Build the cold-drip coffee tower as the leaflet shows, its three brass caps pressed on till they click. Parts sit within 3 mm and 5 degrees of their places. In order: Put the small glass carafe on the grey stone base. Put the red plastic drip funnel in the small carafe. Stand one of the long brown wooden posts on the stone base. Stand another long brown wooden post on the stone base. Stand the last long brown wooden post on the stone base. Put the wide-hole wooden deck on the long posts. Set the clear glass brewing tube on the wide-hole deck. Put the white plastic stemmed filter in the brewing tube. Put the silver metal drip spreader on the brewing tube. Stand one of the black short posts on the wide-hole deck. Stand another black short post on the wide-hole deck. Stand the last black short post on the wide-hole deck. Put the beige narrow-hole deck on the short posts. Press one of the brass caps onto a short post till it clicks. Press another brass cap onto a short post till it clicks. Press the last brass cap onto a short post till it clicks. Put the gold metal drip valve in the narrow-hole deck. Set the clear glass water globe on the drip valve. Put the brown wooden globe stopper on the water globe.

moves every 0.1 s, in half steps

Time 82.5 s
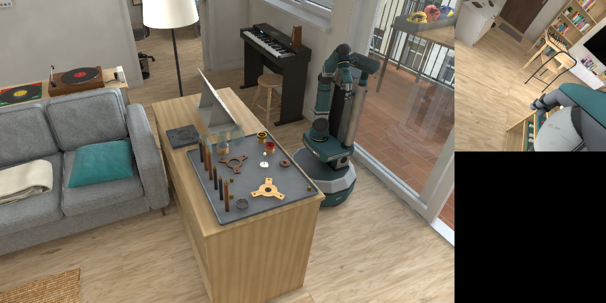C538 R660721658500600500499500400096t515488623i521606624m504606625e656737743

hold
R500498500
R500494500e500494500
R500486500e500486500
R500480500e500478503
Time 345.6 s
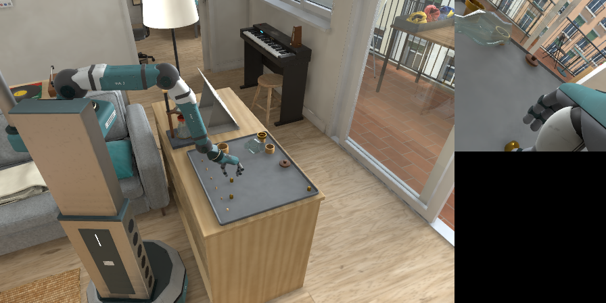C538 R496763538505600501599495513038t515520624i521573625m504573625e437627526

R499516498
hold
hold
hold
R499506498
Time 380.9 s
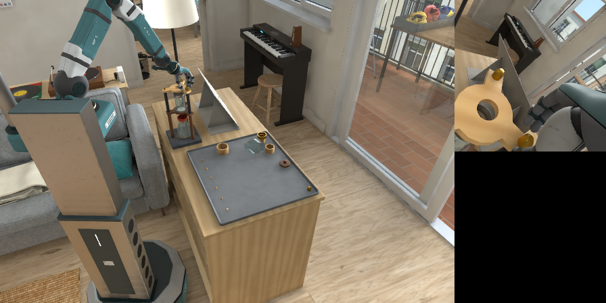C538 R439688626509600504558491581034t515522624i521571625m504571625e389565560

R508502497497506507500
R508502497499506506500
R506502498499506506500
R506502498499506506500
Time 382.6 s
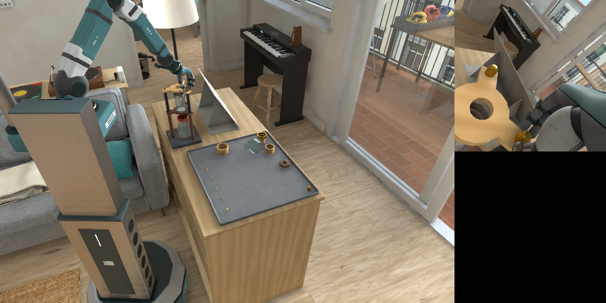C538 R440688625503600503564496577016t515529624i521560625m504560626e390565560

Ri500495500m500495500
Rt500499500i500494500m500494500
Ri500500499m500494500
Rt500502499i500498499m500499499
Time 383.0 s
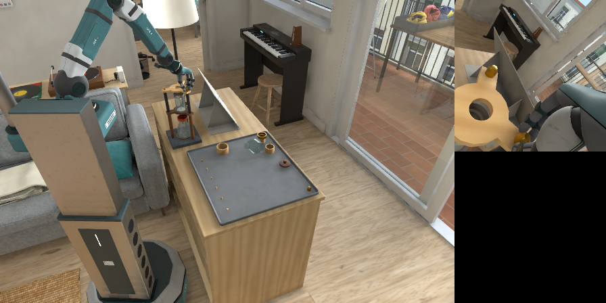C538 R440688625503600503564496577013t515528624i521557625m504554626e390565560

Rt501512497i500495498m500499498
Rt501520495i500489497m500498498
Rt501517495
Rt501515496i499489496m500495498
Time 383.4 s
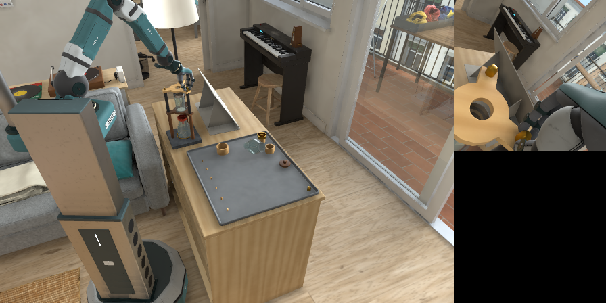C538 R440688625503600503564496577009t515532624i522557626m504556626e390565560

R500502500t502517494i498486494m501493496
R500504500t503516495i498487495m501493497
R500504500t503517495i499488495
R500506500t503518494i499488495
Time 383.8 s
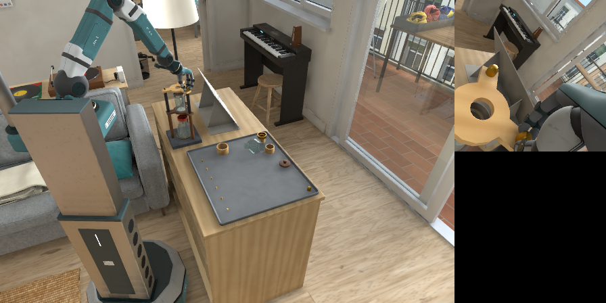C538 R440689625503600503564496577009t515532624i522555625m504556625e391565560

R500508500t503521492i499486494m500493496
R500510500t504524491i498485493m500492496
Rt504525491i498484493
Rt504524491
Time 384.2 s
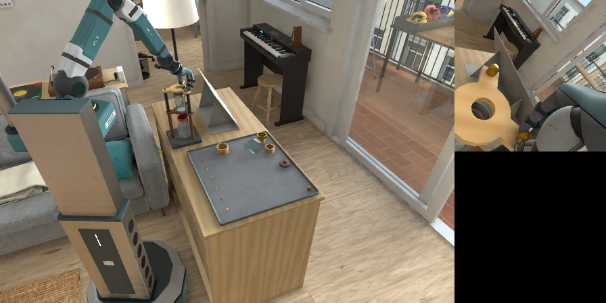C538 R440689625503600503564496577008t515533624i520555625m503555625e391566560

R499508498498500501500
hold
R500508500
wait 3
R500504500
R500502500
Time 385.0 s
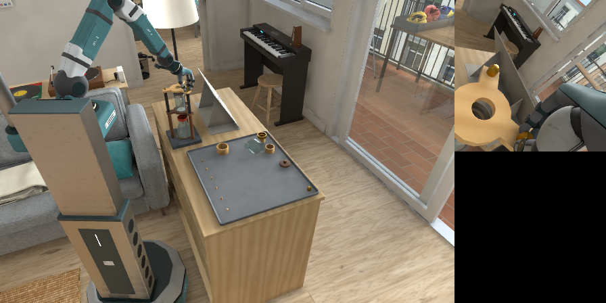C538 R440689625502600503564497577008t515533624i520555625m503555625e391566560

R500500500
R499498498
R499496498
R500494500t502517494i500488495m501495498
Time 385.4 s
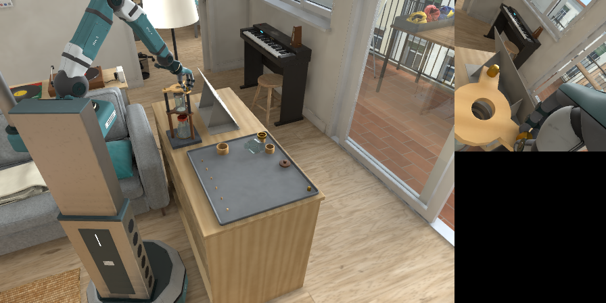C538 R440688625502600502564497577008t515533624i520555625m503555625e391565560

hold
hold
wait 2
R500500500
R501502502
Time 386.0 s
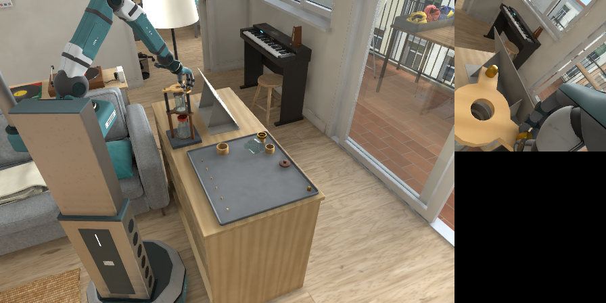C538 R440688625502600502564497577008t515532624i521555625m503555625e390565560

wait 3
Rt501513496i499491496m501496498
Rt500504499i500497499m500499499
Rt500499500i500501500m500501500
Rt500497500i500503500m500503500
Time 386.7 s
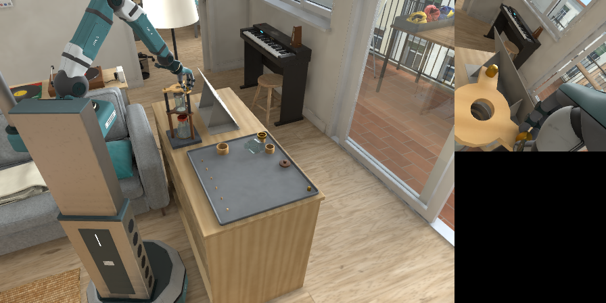C538 R441688625502600502564497577011t515531624i521557625m503557625e391565560

Rt500496500i500505500m500505500
Rm500504500
Ri500504500m500505500
Rt500502500i500503500
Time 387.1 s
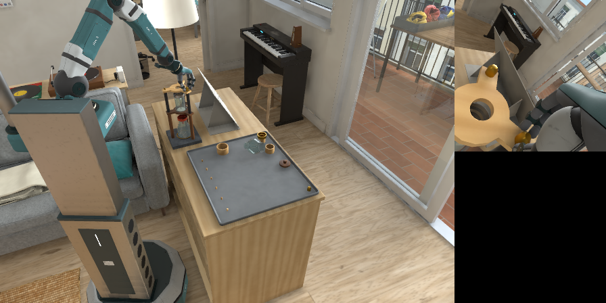C538 R441688625502600502564497577019t515527624i521562625m503562625e391565560

Rt500501500i500504500m500504500
R498498501
R498494501t500497500i500505500m501504500
R499490498
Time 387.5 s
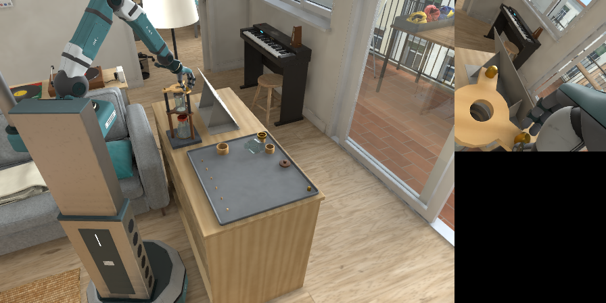C538 R440688626502600502564497577024t515527624i521566625m504566625e390565560

R499488498t500495500i500505500m501505500
R500482500
R500478500t500495500i500504500m500505500
R500472500
